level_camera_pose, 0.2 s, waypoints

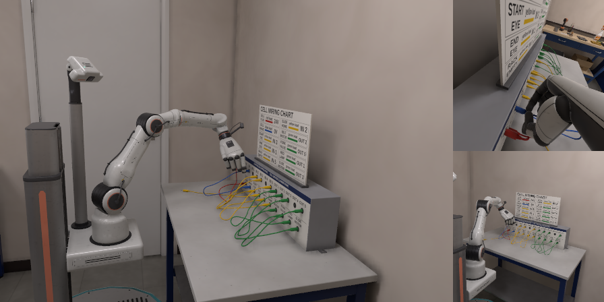R 100 444 1649, 30 94 17, 25 9 -96, 0, tips 22 57 155, 26 76 158, 9 63 92, -14 60 82, -31 58 74. Base. Camera 573, 1 20 98, 100 -4 0
R525611662530594517525509404000t500500500i500500500m500500500r500500500l500500500 B500500500

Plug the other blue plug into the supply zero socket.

R525611662530594517526509404002t502491501i499509499m499499512r500495508l501498506
